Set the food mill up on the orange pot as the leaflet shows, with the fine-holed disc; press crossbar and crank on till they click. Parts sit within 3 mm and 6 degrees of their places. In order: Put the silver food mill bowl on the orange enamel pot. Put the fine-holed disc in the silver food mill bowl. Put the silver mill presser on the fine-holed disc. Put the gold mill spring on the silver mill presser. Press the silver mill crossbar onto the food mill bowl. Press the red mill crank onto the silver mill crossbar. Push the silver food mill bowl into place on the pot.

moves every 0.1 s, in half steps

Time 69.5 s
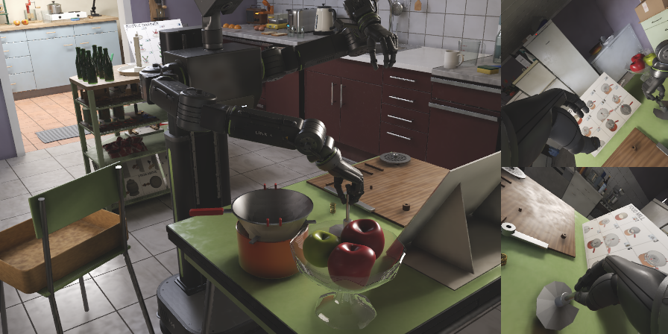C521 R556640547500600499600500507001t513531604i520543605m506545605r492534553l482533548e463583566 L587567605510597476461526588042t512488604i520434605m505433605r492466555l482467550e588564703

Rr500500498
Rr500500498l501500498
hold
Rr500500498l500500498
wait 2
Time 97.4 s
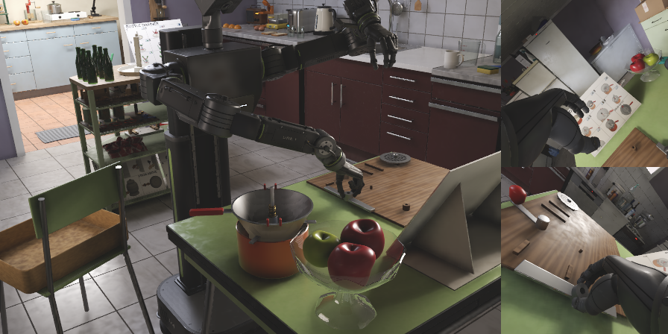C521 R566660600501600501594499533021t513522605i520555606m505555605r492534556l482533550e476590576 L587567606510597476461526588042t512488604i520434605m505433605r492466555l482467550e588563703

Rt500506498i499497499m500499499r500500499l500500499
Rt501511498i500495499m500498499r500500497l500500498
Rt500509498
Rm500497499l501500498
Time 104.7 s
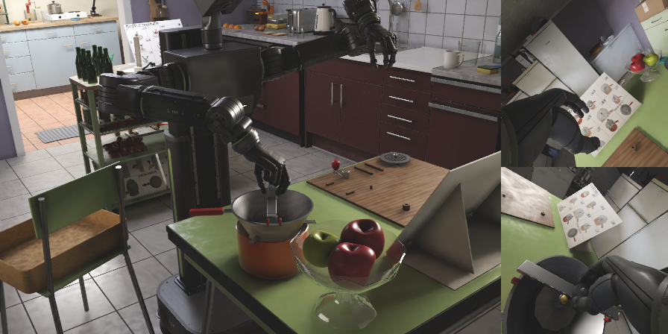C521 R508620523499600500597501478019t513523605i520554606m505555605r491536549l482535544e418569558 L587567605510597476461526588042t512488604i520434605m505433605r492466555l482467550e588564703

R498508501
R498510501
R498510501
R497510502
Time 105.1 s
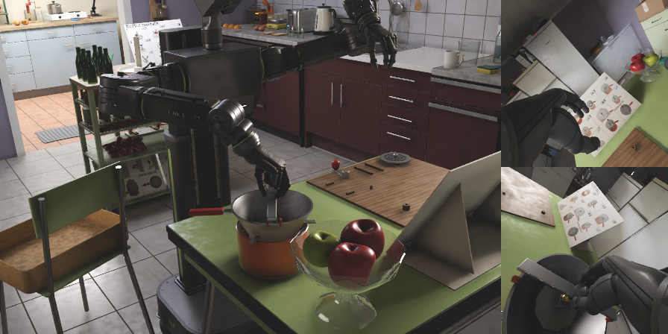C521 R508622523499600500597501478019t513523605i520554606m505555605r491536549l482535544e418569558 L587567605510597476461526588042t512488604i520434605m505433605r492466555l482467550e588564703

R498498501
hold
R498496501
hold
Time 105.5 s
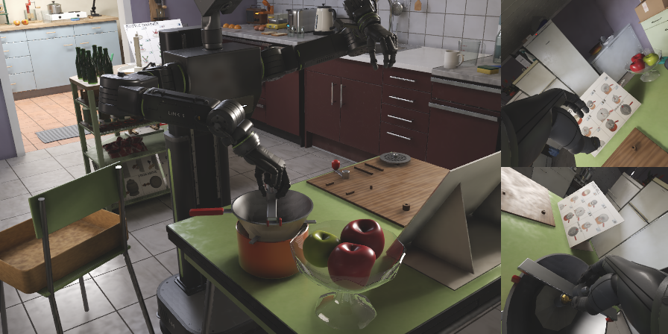C521 R508622523499600500597501478019t513523605i520554606m505555605r491536549l482535544e418570558 L587567605510597476461526588042t512488604i520434605m505433605r492466555l482467550e588564703

hold
hold
hold
R498490501
R498482501
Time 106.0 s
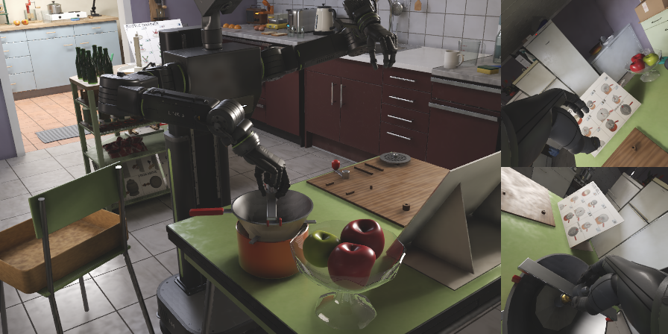C521 R507621523499600500597501478019t513523605i520554606m505555605r491536549l482535544e418569558 L587567605510597476461526588042t512488604i520434605m505433605r492466555l482467550e588564703

R498482501
hold
hold
Rt499506498
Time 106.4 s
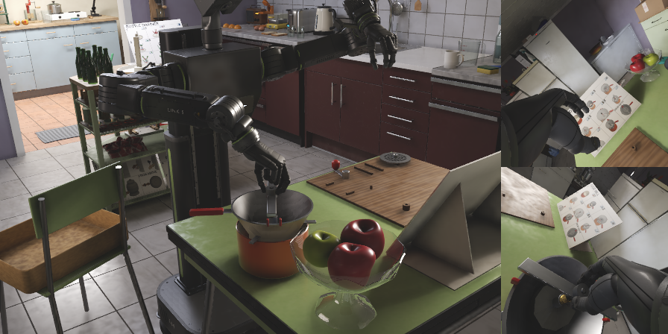C521 R507619523499600500597501478019t513523605i520554606m505555605r491536549l482535544e418569558 L587567605510597476461526588042t512488604i520434605m505433605r492466555l482467550e588564703

R499500503
hold
hold
hold
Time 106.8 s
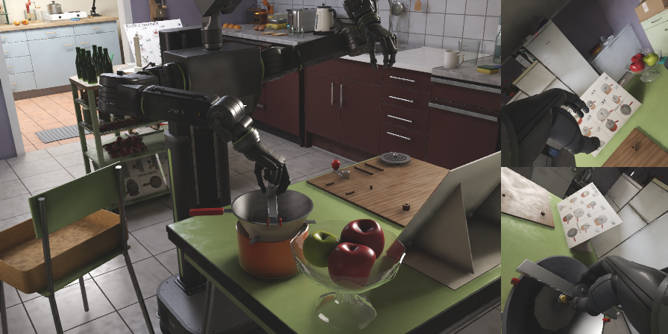C521 R508620523499600500597501478019t512523604i520553606m505555605r491536549l482535544e418569558 L587567605510597476461526588042t512488604i520434605m505433605r492466555l482467550e588564703

R497500502498498501500
R497502502498496501500
R498506504497494502500
R499510503498494501500
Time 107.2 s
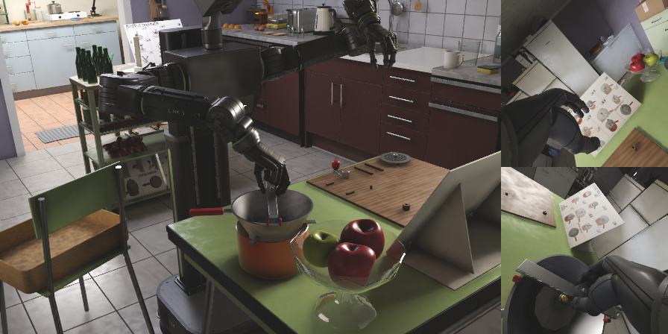C521 R507620523498600499598501480019t512523604i520553606m505555605r491536549l482535544e418569558 L587567605510597476461526588042t512488604i520434605m505433605r492466555l482467550e588564703

R499512503
R498512501
R498512501
R498512501
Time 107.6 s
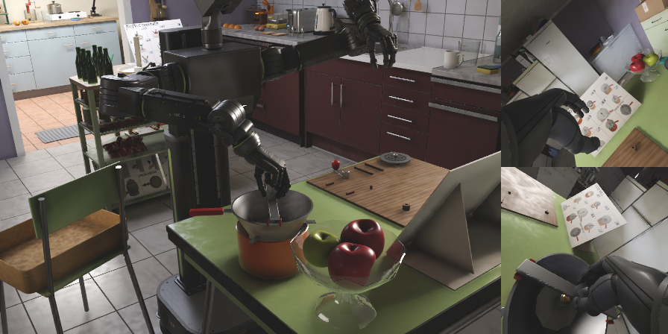C521 R508622523498600498598501481019t512523604i520553606m505555605r491536549l482535544e418570558 L587567605510597476461526588042t512488604i520434605m505433605r492466555l482467550e588563703

R498498501
hold
hold
hold
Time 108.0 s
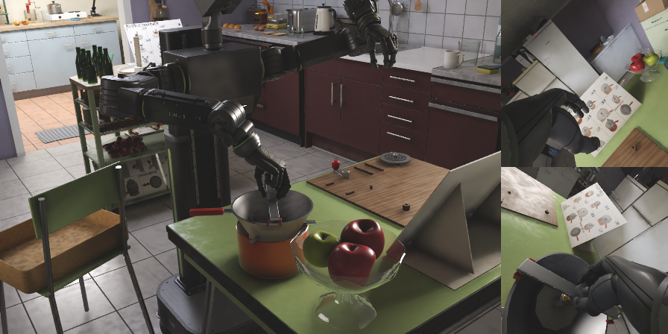C521 R508622523498600498598502481019t512523604i520553606m505555605r491536549l482535544e418570558 L587567605510597476461526588042t512488604i520434605m505433605r492466555l482467550e588564703

hold
hold
R497488502
R497482502t501504499i500498499m500498499
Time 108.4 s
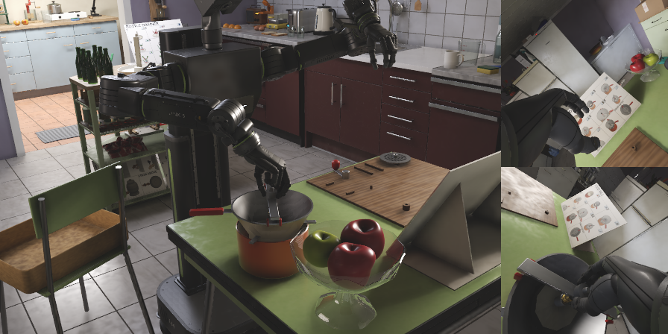C521 R507621523498600498598502481019t512523604i520553606m505555605r491536549l482535544e418570558 L587567605510597476461526588042t512488604i520434605m505433605r492466555l482467550e588564703

R498482501r500499501l501499501
hold
hold
R499498503
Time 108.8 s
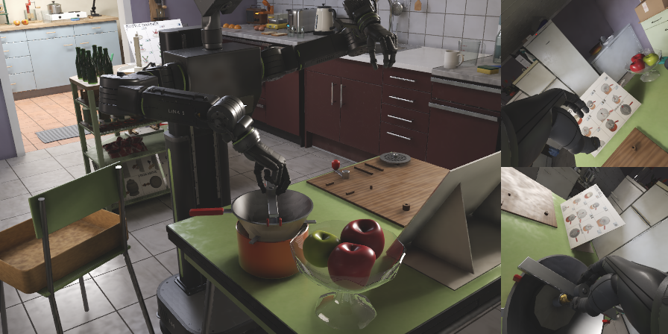C521 R507620523498600498598502481019t513523604i520553605m505555605r492535550l482534545e418569558 L587567605510597476461526588042t512488604i520434605m505433605r492466555l482467550e588564703

hold
hold
hold
hold
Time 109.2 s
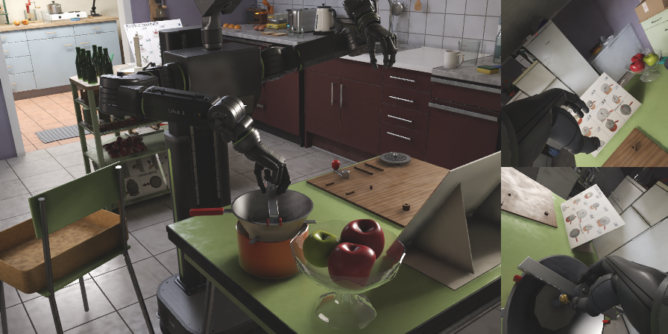C521 R508620523498600498598502481019t513523604i520553605m505555605r492535550l482534545e418569558 L587567605510597476461526588042t512488604i520434605m505433605r492466555l482467550e588564703

R498502504495500503500
R498506504492502505500
R498510504
R499512503
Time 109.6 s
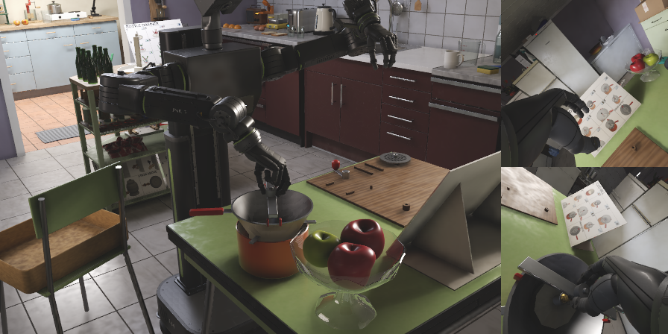C521 R507621523496600495598503480019t513523604i520553605m505555605r492535550l482534545e418569558 L587567605510597476461526588042t512488604i520434605m505433605r492466555l482467550e588564703

R499514503498500501500
R498514501
R498514501
R497512502
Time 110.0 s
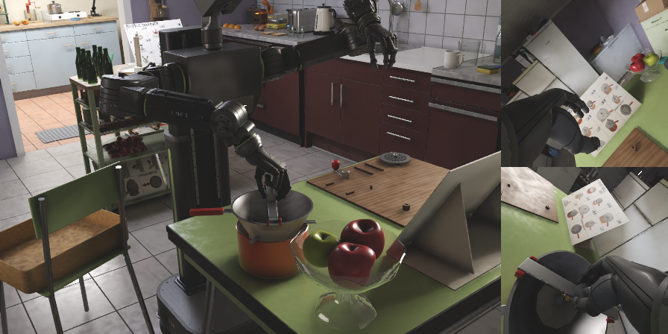C521 R508624523495600495598503480019t513523604i520553605m505555605r492535550l482534545e419570558 L587567605510597476461526588042t512488604i520434605m505433605r492466555l482467550e588564703

hold
hold
R498502501
hold
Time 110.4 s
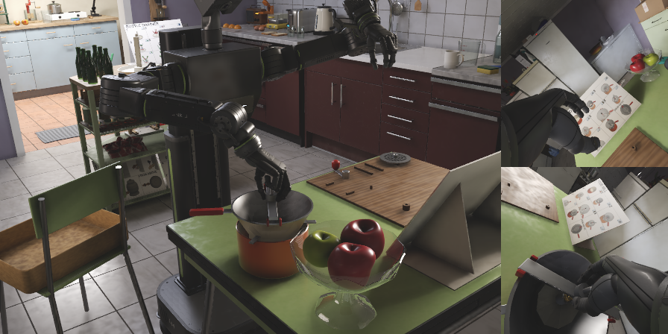C521 R507624523496600495598503480019t513523604i520553605m505555604r492535550l482534545e418570558 L587567605510597476461526588042t512488604i520434605m505433605r492466555l482467550e588564703

R498498501t500505499
Rt500506499i499497499m500497499
Rr500501499
Rl500501499
hold
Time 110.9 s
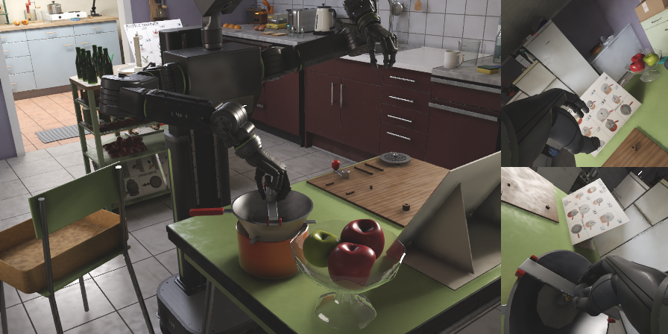C521 R507624523495600495598503480019t512523604i519553605m505555604r492536549l482534545e418570558 L587567605510597476461526588042t512488604i520434605m505433605r492466555l482467550e588564703

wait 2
R498492501
R498486501
R498480501
R499478503
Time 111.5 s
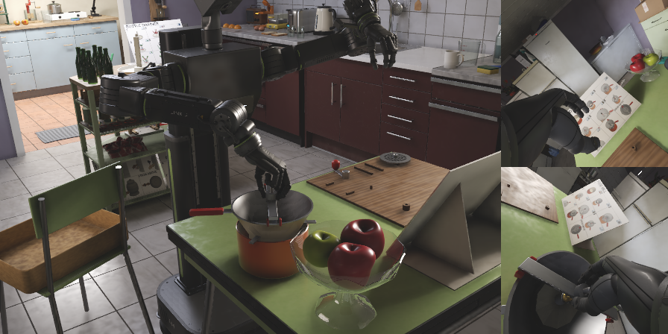C521 R507622523496600495598503480019t512523604i519553605m505555604r492536549l482535544e418570558 L587567605510597476461526588042t512488604i520434605m505433605r492466555l482467550e588564703

R499482503
hold
hold
hold
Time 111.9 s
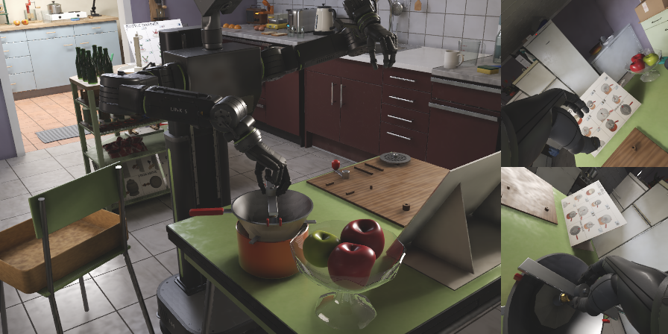C521 R508620523495600495598503480019t512523604i519553605m505555604r492536549l482535544e418569558 L587567605510597476461526588042t512488604i520434605m505433605r492466555l482467550e588564703

hold
R498500501501500502500
R498504501507500503500
R500508500
R500510500507498503500
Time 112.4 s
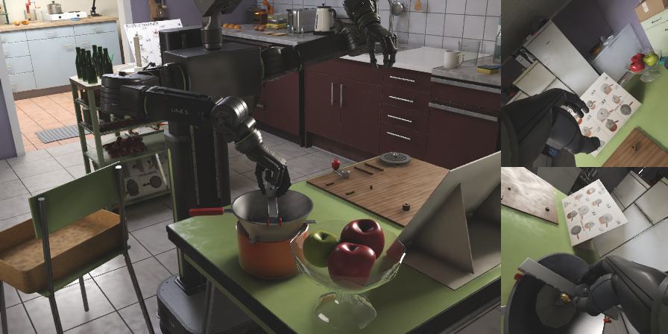C521 R508621523494600497598505480019t512523604i519553605m505555604r492536549l482535544e419569558 L587567605510597476461526588042t512488604i520434605m505433605r492466555l482467550e588564703

R497510499
R498510501
R497510502
R498512501
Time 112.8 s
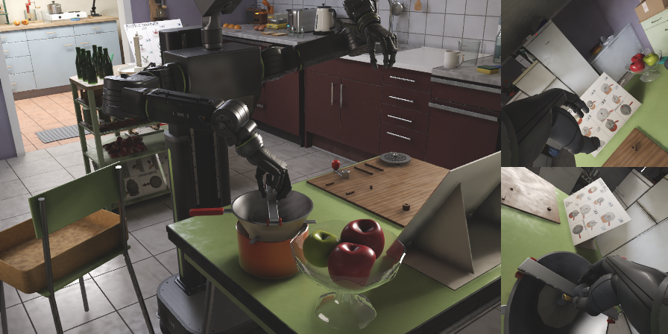C521 R508623523493600499598506481019t512523604i519553605m505555604r492536549l482535544e420570558 L587567605510597476461526588042t512488604i520434605m505433605r492466555l482467550e588564703

R498510501
hold
hold
hold
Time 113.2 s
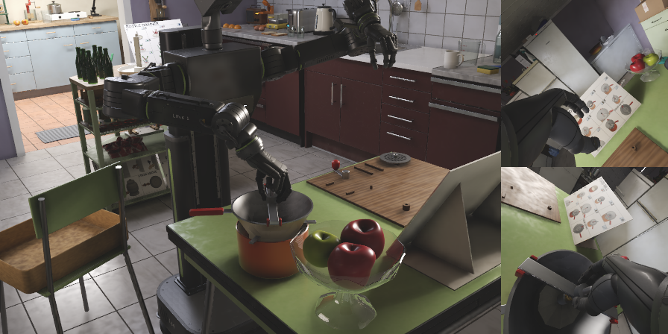C521 R508625523493600499598506481019t512523604i519553605m505555604r492536549l482535544e420571558 L587567605510597476461526588042t512488604i520434605m505433605r492466555l482467550e588564703

hold
Rt500510498i500495499m500495499
R497502502t501514496i500494498m500494498r500500499
R498504504499502498500m500493498l500500499
R499506503t501514496i499493498r500500498
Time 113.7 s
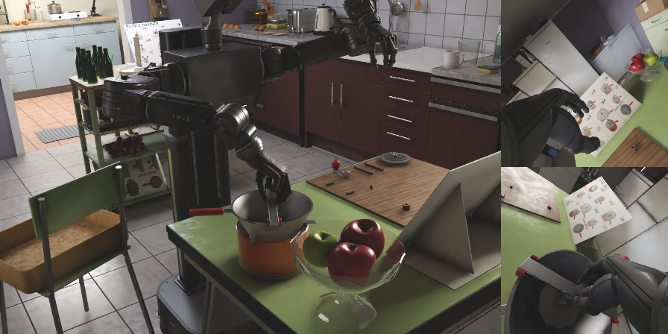C521 R508625523494600498598506481017t512524604i520552605m505555605r492536548l482535544e420571558 L587567605510597476461526588042t512488604i520434605m505433605r492466555l482467550e588564703

R499506503
R498508501r500501499
R498508501m500493498
hold
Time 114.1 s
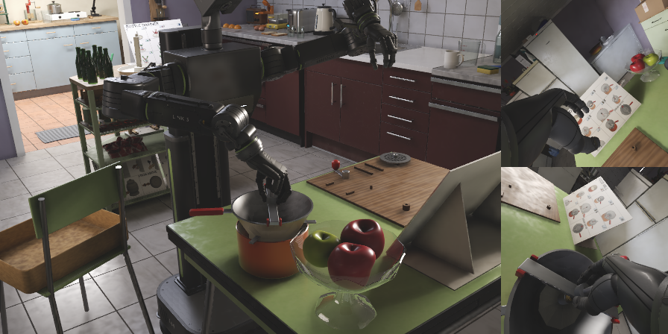C521 R508626523494600498598505480017t512524604i520552605m505555605r492536547l482535543e420572558 L587567606510597476461526588042t512488604i520434605m505433605r492466555l482467550e588564703

hold
Rt500507498i499497499m500496499
R498504501t500501500i500501500m499500500
R498502501t500499500m500501500
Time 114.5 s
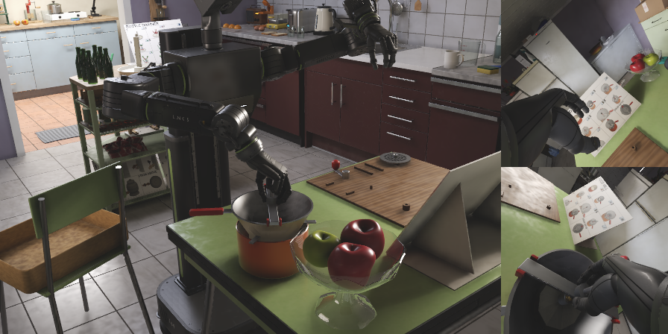C521 R508626523494600498598505480019t512523604i520553605m505555605r492536547l482535543e420572558 L587567605510597476461526588042t512488604i520434605m505433605r492466555l482467550e588564703

Rt500499500i500502500m500502500
Rt500498500i500502500m500502500
Rt500498500i500503500m500503500
Rt500491500i500510500m500509500r500498502l500500501
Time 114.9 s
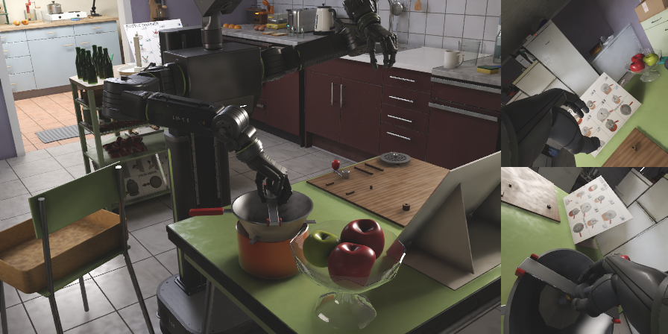C521 R508626523494600498598505480024t512520604i520555605m505558605r492536547l482535543e420572558 L587567605510597476461526588042t512488604i520434605m505433605r492466555l482467550e588564703

Rt500487500i500515500m500513500r500499503l501498503
Ri500513500r500498506l501498505
Rl500499502
Rm501502500r500500503l500500501
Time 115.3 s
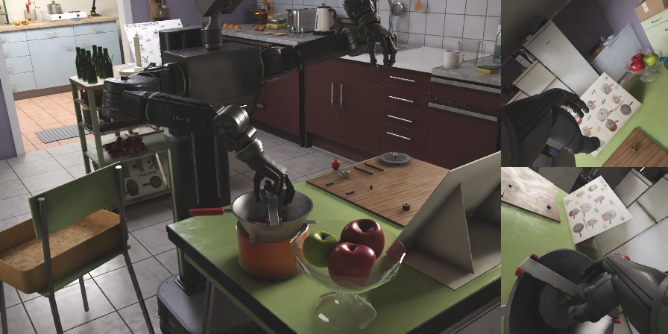C521 R508626523494600498598505480049t512508604i520570605m505570605r492534553l482533547e420572558 L587567605510597476461526588042t512488604i520434605m505433605r492466555l482467550e588564703

Rr500500502l500500501
R497484502t500502500i500499500m500498500r500500502l501499502
R497460502500498500500
R502436511500496500500
R510426522502492499500l500500501e508466505
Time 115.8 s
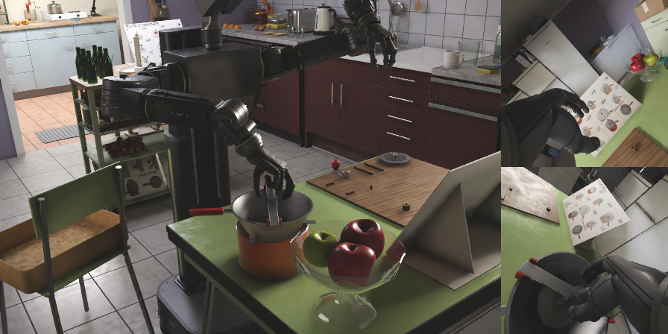C521 R508621523494600498598505481047t512510604i520569605m505569605r492534555l482532549e420570558 L587567605510597476461526588042t512488604i520434605m505433605r492466555l482467550e588564703

R523434547502488499500
R538454578502484499500
R551478600502480499500l500501501
R559500617502478499500
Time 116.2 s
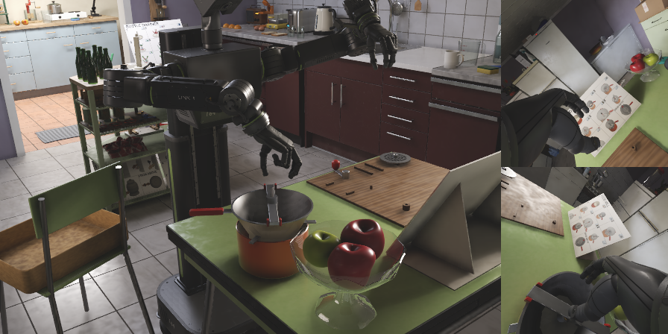C521 R513613533495600498599505489046t512510604i520569605m505569605r492534555l482532550e422565558 L587567605510597476461526588042t512488604i520434605m505433605r492466555l482467550e588564703

R562514622501478497500e540492500
R562522624501478497500
R562526624502478499500
R562528624503478498500
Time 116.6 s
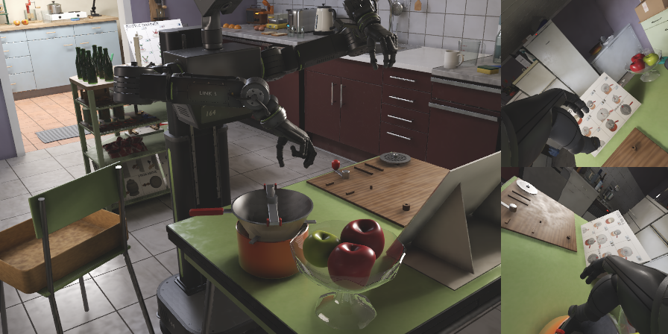C521 R524616553496600498600504502046t512510604i520569605m505569605r492534555l482533550e428564559 L587567605510597476461526588042t512488604i520434605m505433605r492466555l482467550e588564703

R563528626503476498500e568498506
R563528626503476498500e575500509
R563528626501478497500
R562528624501478497500
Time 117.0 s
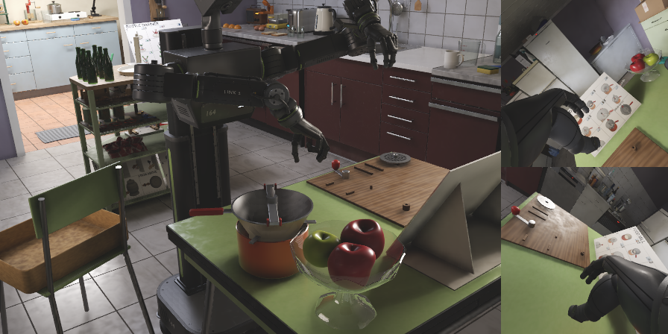C521 R535620574496600498599504515046t512510604i520569605m505569605r492534555l482533550e440564560 L587567605510597476461526588042t512488604i520434605m505433605r492466555l482467550e588563703

R562528624501478497500
R562526624503478498500e591512527
R562526624503478498500e593514533
R562528624503478498500e594516539
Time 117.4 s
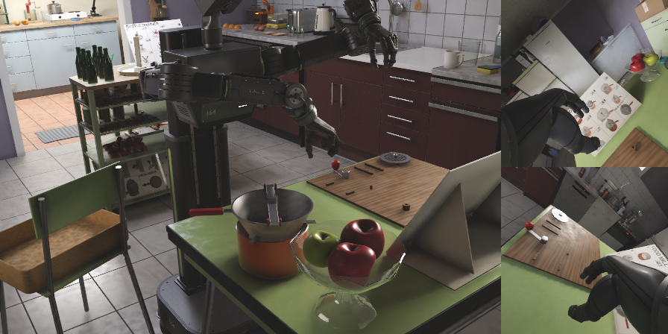C521 R546625594497600499596503527046t512510604i520569605m505569605r492534555l482533550e455565564 L587567605510597476461526588042t512488604i520434605m505433605r492466555l482467550e588563703

R562528624501476497500e593520544
R562526624501478497500e596524552
R561526623501478497500e592528557
R561528623502478496500e589552559
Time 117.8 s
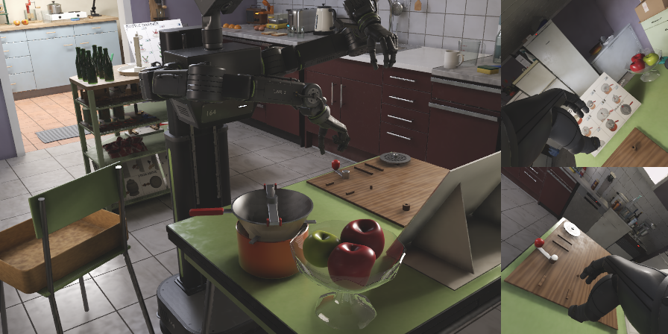C521 R556630614498600499592502539046t512510604i520569605m505569605r492534555l482533550e471568572 L587567606510597476461526588042t512488604i520434605m505433605r492466555l482467550e588563703

R561528623502478496500e582584561
R560532621502478496500e578606569
R555540607502480496500e566614572
R543554584501482497500e549610568
